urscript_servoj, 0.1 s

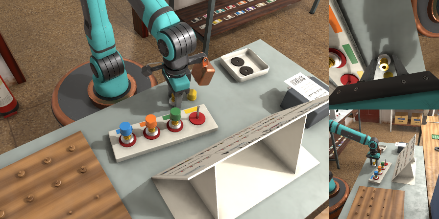R joints 20 -4 115 0 69 -74, 560 -183 14, 0 0 -100, -80 59 0, 46. Camera 866 -693 664, -36 54 -76, 83 55 -1
servoj([0.3519, -0.0716, 2.0131, 0.0012, 1.2009, -1.2874])
rq_move(149)

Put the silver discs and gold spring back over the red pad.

servoj([0.3511, -0.0694, 2.0190, 0.0015, 1.1918, -1.2869])
